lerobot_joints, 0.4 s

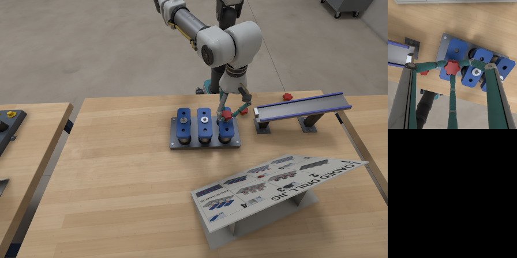R joints 84 35 -81 50 -98 90 -50, 696 -277 139, 0 0 -100, -43 -90 -1, 38, tips 0 -25 198, 22 12 198, -22 14 199. Torso joints 428. Base. Camera 1067 -494 679, -53 12 -84, 26 96 -3
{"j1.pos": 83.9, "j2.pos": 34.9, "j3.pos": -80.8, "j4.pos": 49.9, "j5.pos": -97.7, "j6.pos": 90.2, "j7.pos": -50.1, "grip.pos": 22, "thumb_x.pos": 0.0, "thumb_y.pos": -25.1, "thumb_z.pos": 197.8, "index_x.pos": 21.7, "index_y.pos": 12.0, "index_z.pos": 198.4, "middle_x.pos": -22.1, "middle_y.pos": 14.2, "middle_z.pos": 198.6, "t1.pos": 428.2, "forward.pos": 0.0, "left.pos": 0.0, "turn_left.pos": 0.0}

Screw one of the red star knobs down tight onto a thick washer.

{"j1.pos": 83.6, "j2.pos": 34.6, "j3.pos": -80.1, "j4.pos": 49.8, "j5.pos": -98.5, "j6.pos": 90.5, "j7.pos": 16.1, "grip.pos": 13, "thumb_x.pos": 0.0, "thumb_y.pos": -9.1, "thumb_z.pos": 193.7, "index_x.pos": -2.2, "index_y.pos": 0.8, "index_z.pos": 190.3, "middle_x.pos": 0.0, "middle_y.pos": -3.5, "middle_z.pos": 189.6, "t1.pos": 427.6, "forward.pos": 0.0, "left.pos": 0.1, "turn_left.pos": 0.0}
